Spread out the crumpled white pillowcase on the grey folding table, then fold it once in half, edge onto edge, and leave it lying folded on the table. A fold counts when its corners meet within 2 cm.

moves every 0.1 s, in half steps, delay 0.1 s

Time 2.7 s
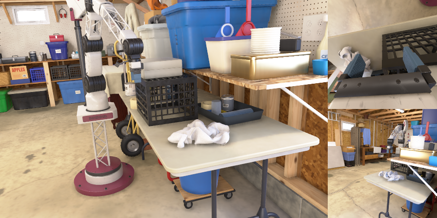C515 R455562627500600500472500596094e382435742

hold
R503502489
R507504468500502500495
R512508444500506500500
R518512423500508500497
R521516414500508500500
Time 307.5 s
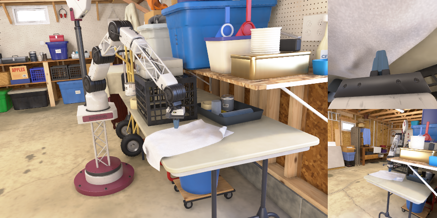C515 R510627593500600502403500524000e430488693

R497528505
R499524503
R500524500
R500516500
R501506497
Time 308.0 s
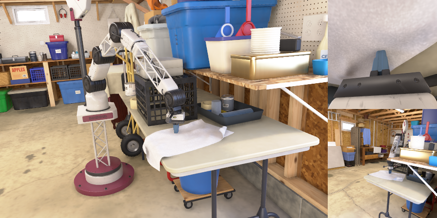C515 R510633594500600500403500524000e431490692

R509506489499506496500
R516504478498512494500
R521504468498516492500
R527504464499520490500
R529504464498520488500
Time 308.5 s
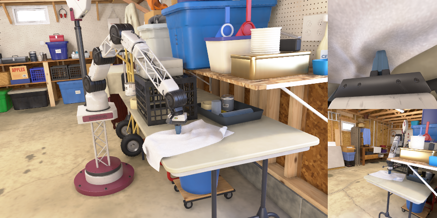C515 R514633588506600499407506535000e432494689

R529504464498520488500
R530504463500520487500
R533504465500520487500
R534504466500520487500
R532504467500520487500
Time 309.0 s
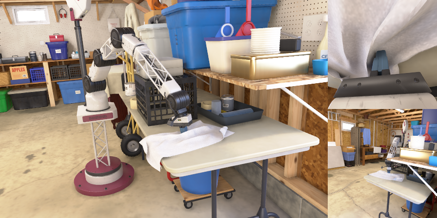C515 R522632578516599496416515552000e433500685

R534504466502520487500
R534504468502518487500
R537504470502518487500
R537504470502520487500
R537504470502520487500
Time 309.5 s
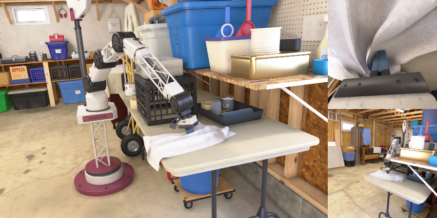C515 R531632569525597494429523566000e435507681

R537504472502518487500
R534504475503516489500
R527504479503514491500
R517504488502508493500
R507502496
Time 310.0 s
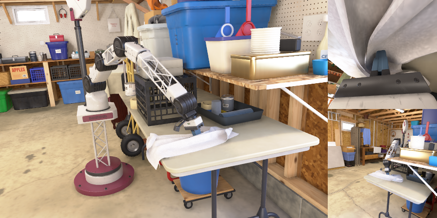C515 R538631563532594492440527575000e437513678

R503484501
R498466501
R487454498501496502500
R469462495500488506500
R446474490500480513500
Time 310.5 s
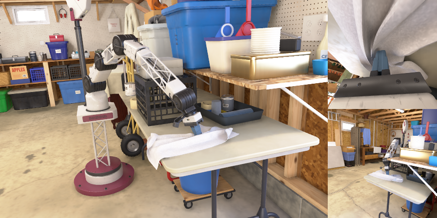C515 R535624563531595493437526573000e435509679

R428486483499474517500
R417494482500472519500
R417494484500470521500
R417494482500470521500
R415494483500470519500
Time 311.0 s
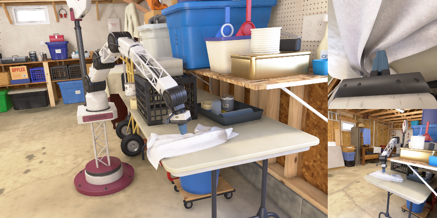C515 R514621558515599499416514553000e427505676

R417496484500472519500
R424494484500474519500
R439496486498478515500
R459496490499484511500
R478500496500492506500
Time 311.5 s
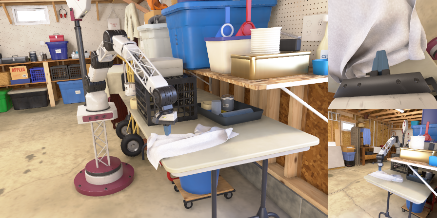C515 R496620555501600500406501533000e422502675

hold
hold
hold
R520500504499506498500
R543500512498510494500
R567500519498516488500
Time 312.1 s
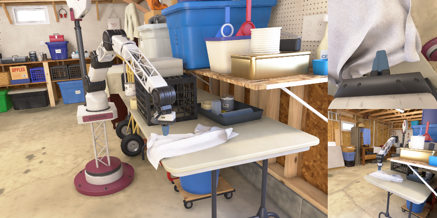C515 R496620555501600500406501534000e422502675

R582498522497520484500
R592498526495524485500e534498516
R592498526495524485500
R592500528497522482500
R587498523497522482500
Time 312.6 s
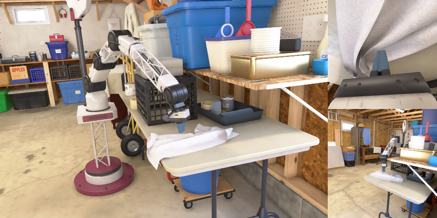C515 R520620562514599495416515552000e432503680

R569504518496518487500
R546514513498512492500
R523526507499506496500
R509534503499502498500
R500538500
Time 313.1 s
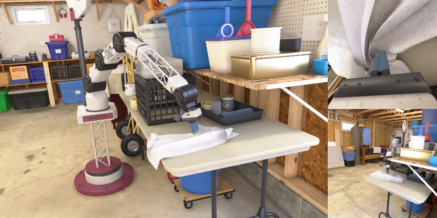C515 R534623565522597490425523562000e437507681

R500538500
R500536500
R500532500
R500518500
R499506503
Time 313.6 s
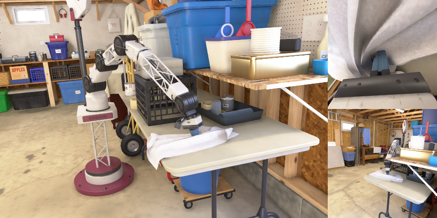C515 R534632565522597490425523562000e438511680

R488506516503496503500
R475506533506492506500
R468506544509488508500
R465506549509486508500
R461506550509486508500
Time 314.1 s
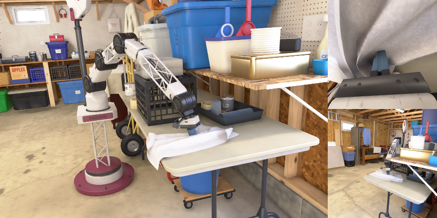C515 R529632572518598495420518557000e436505682

R461504550511486509500
R461504550511488509500
R463504549511488507500
R463504549511486507500
R463504549511486507500
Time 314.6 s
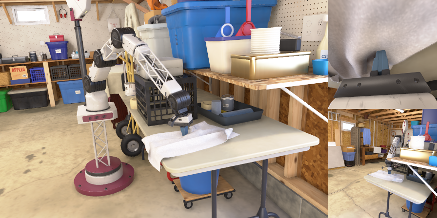C515 R519632585511599505413507548000e433497687

R466504546511488507500
R472504538510490505500
R482502524506494505500
R493500511
R499486503
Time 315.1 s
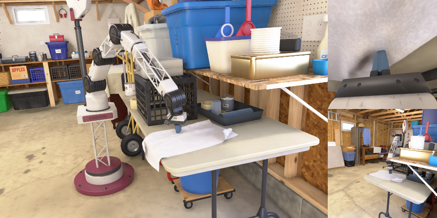C515 R513632594506599512409501541000e431493689

R497468499
R492452494
R483450486498498501500
R462454472492494502500
R443462457489492505500
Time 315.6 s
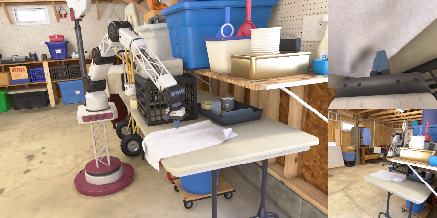C515 R510622593505599511408500540000e427486691

R434470451487492506500
R437476453487492504500
R450480461490492503500
R464486471493496504500
R481494485497498503500
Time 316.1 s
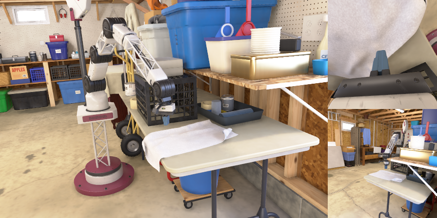C515 R495616582501600502406501533000e420482690

hold
hold
hold
hold
R518502484498500494500
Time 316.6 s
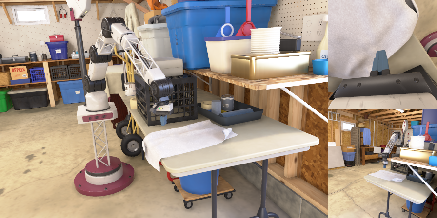C515 R493615580500600500405500532000e419482690

R537506465496500489500
R554514445497500482500
R569516432495500476500
R575524426494500475500
R573530425492500475500
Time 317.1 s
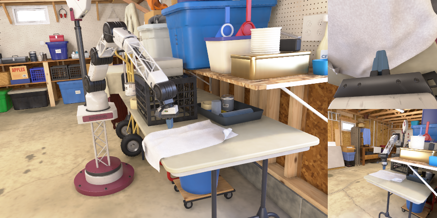C515 R506618567514599497406514532000e424495681

R561542433493500477500
R547544448494500481500
R529542466496502489500
R515534481498502494500
R506532492499500496500
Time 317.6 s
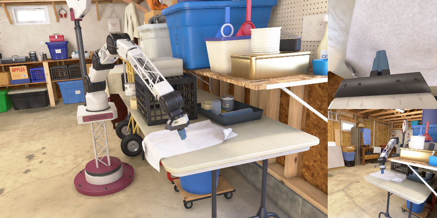C515 R519628553529596493410529532000e428510673

R499528498
R498520501
R499506498
R502506485502500493500
R502506468502500487500
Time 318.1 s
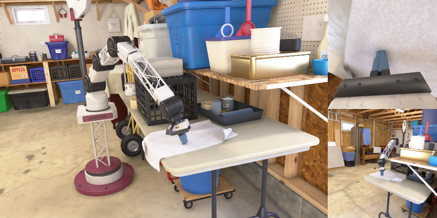C515 R519632553530595492410531531000e428512672

R501506458503500484500
R502506453503498482500
R503506451502498480500
R503506451502500480500
R502506451502500480500
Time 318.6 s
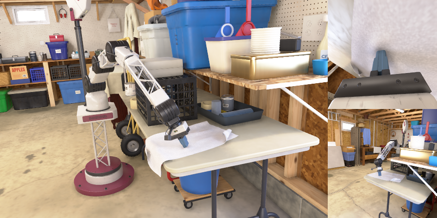C515 R520632541545589495416544531000e425522664

R503506451502498480500
R505508448502498485500
R502508447501500489500
R504508444498502494500
R504510444497502497500
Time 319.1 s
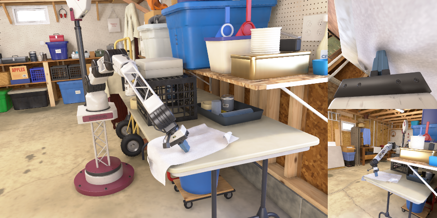C515 R520631527556583495422555531000e422536657

R505510444497502497500
R505510444
R505510450497500499500
R501510458497500497500
R500510475
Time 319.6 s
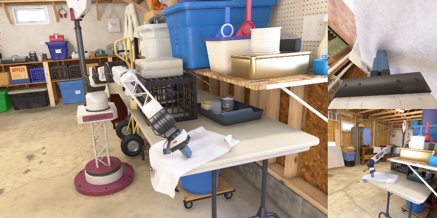C515 R521631513558581492423557530000e422554651

R501506489
R502488499
R499466503
R490450509500500506500
R479454519500500513500
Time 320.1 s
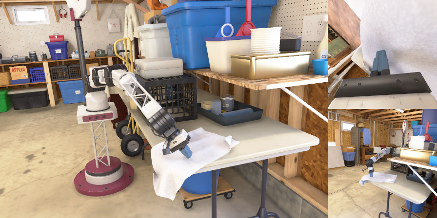C515 R521627511558581492424558530000e422551651

R461466535499500523500
R443482547498498532500
R436484556499498536500
R432488557499498538500
R434486556497498539500
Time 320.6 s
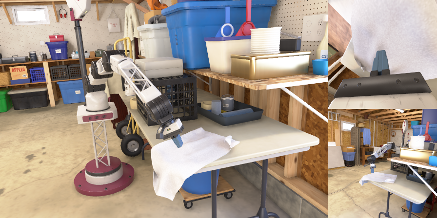C515 R508620522536593491412537528000e420525660

R437490553499498538500
R451490543499498532500
R466492532498500521500
R483496518500500513500
hold
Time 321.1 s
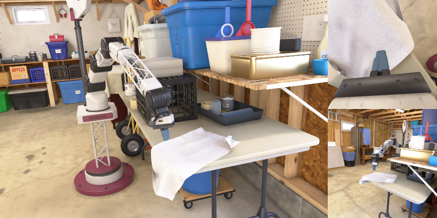C515 R495617534511599490405514527000e419511667

hold
hold
hold
hold
R495510506503496503500
R491522511506492506500
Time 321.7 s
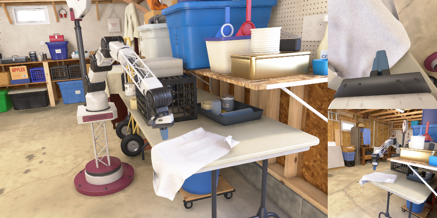C515 R494618534509599491404511526000e419512666

R486536517509486510500
R484540522510484512500
R485538519510486512500
R492530513507490508500
R494528506e506506492
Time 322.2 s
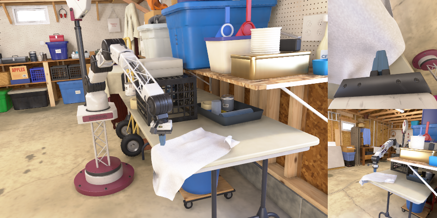C515 R491627539501600500401501515000e420516665

R497526503501498502500
R499526503
R501524502
R500516500
R499506503
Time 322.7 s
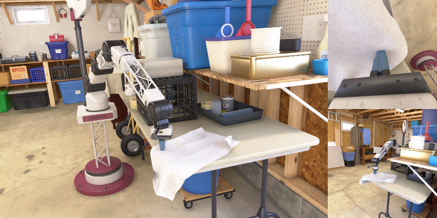C515 R490633539500600500401500514000e421518664

R502506520502506499500
R506506540504514499500
R510504553506518498500
R510504560506520498500
R513504563506522498500
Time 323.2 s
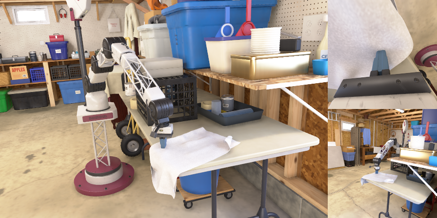C515 R492633549501600503403501526000e422511668

R515504562508522498500
R519504561508520500500
R520504559506520500500
R522504558506522500500
R524504555508522500500
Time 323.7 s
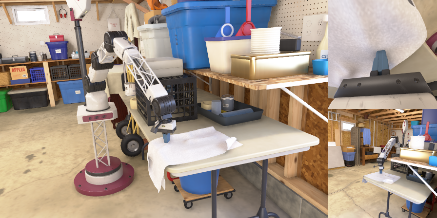C515 R497633565503600507410500544000e424503675

R529502554508520500500
R531502553508520500500
R533504551508522500500
R534504550508522500500
R538502549508520500500
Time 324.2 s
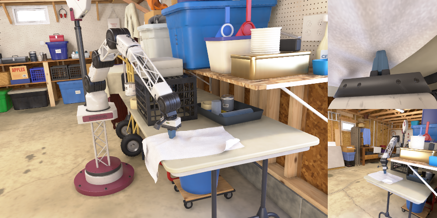C515 R504632577505599512420497559000e427500679

R540502546508520500500
R541504544508522500500
R545504543509522501500
R548504539507520502500
R550504539507520502500
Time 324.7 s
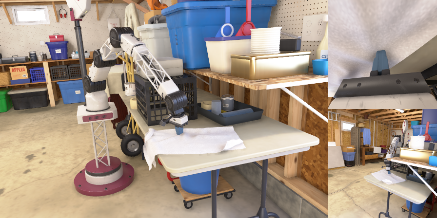C515 R517632589507598517434492575000e433498685

R552504538509520501500
R553504536509520501500
R547504531506518500500
R540504527506516500500
R524504516
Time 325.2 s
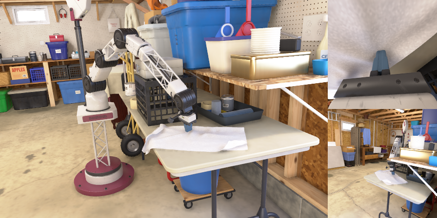C515 R529632598509597521448486584000e439500688

R510500505
R503484501
R500466500
R499452490499498498500
R500456479495494497500
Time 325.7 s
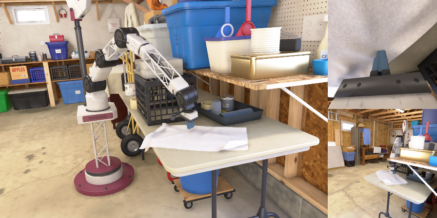C515 R530626598510597522448486585000e438498689

R500468466490486495500
R501482456484478490500
R500492448482474489500
R502494445480474490500
R501494443480474490500
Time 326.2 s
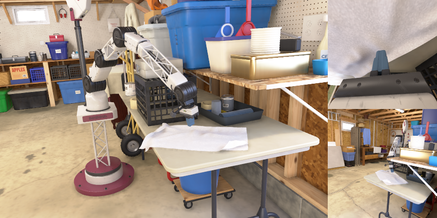C515 R530621585514598511432502574000e436498687

R500492441480474490500
R499494442480474490500
R499494444480472490500
R501494443480472490500
R501494443482474489500
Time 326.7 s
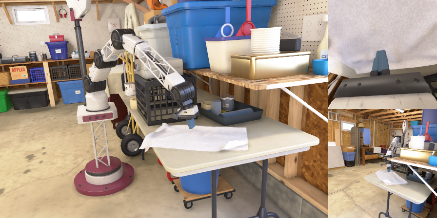C515 R530619570523597497417521552000e434502683

R502492445482476489500
R501494449482476489500
R500496458485482492500
R499496471490488495500
R502498487495494497500
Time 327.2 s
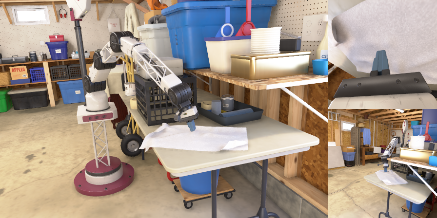C515 R530617558532594489411533532000e432505679

hold
hold
hold
R506510494496500495500
R515520487494500487500
R521532481490500482500
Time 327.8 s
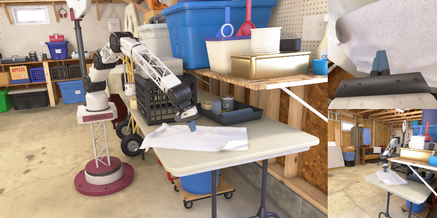C515 R531618557533593488412536530000e432506678

R524534476487500479500
R521534479488502483500
R514528483491502486500
R510524491495500491500
R505528494
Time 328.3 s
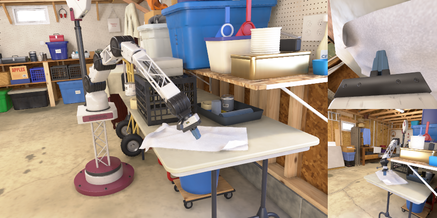C515 R536627551548585479419552527000e433513675

R502528499
R500526500
R500514500
R497508497
R486508481500506500500
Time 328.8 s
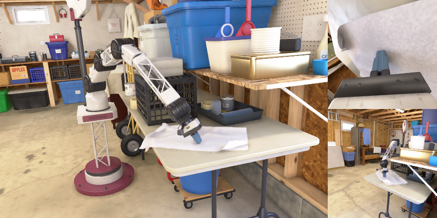C515 R537632551549585479419553526000e433516674

R474510464500512500500
R464510453502516499500
R457510449502518499500
R450510448502520499500
R447510452502520499500
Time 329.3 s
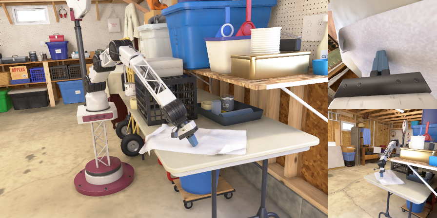C515 R529632540547585474424553537000e429518669

R447510458505518503500
R453510464508514506500
R458510471511512509500
R462510478516510512500
R466510484519510513500
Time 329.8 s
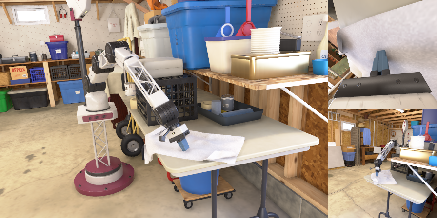C515 R516632531540588475428547551000e424521665

R466508484519510513500
R464508484519508513500
R462508487519508513500
R463508489519510513500
R461508489519510515500
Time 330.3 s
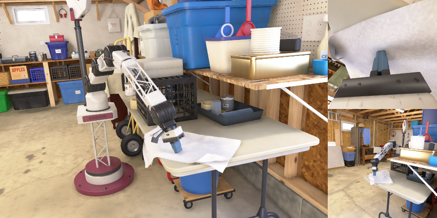C515 R507632527528595487428530563000e422527660

R461508489517510516500
R462508491517510514500
R465508494514508512500
R469506495512506511500
R482506497509504508500
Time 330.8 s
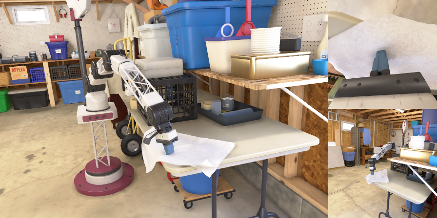C515 R498632525516599499431512572000e421533656

R493504498
R498488501
R497468503
R497452509500498500500
R495452523499494503500
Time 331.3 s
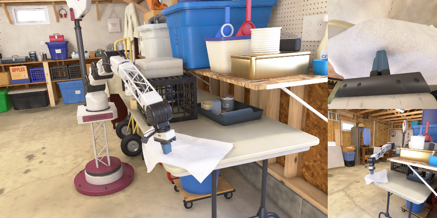C515 R496629525514599502432508573000e420533656

R491466551499488504500
R486478576498482507500
R482490591498478507500
R482490596498476507500
R482492596499476509500
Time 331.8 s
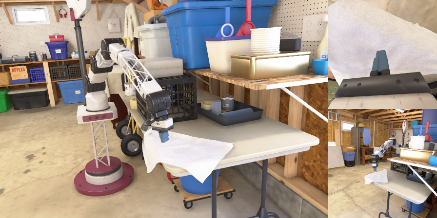C515 R493621543509600501422506562000e418507669

R483490593499476509500e497416551
R482492589499478509500
R485494584499480509500
R487494567498482507500
R492494547499488504500
